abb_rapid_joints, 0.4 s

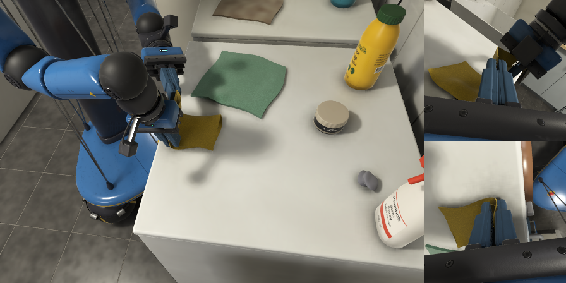R joints -24 24 90 12 -109 -105, 527 31 22, 1 22 -98, -73 -66 -15, 9. L joints -18 -27 124 0 -13 -164, 471 86 92, 94 -31 -11, -27 -92 27, 2. Torso joints 642. Camera 902 -106 554, -48 31 -82, 60 80 -5
T_ROB_R: MoveAbsJ [-24.0,24.4,90.2,12.0,-108.6,-104.6], vmax, fine, tool0;
T_ROB_R: g_MoveTo 8.7;
T_ROB_L: MoveAbsJ [-18.4,-26.7,123.5,-0.3,-13.1,-163.7], vmax, fine, tool0;
T_ROB_L: g_MoveTo 2.3;
Set_torso [642.4];

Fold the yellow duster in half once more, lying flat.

T_ROB_R: MoveAbsJ [-23.5,23.9,95.5,13.0,-110.5,-104.2], vmax, fine, tool0;
T_ROB_R: g_MoveTo 9.1;
T_ROB_L: MoveAbsJ [-18.3,-26.7,123.5,-0.2,-13.1,-163.8], vmax, fine, tool0;
T_ROB_L: g_MoveTo 0.0;
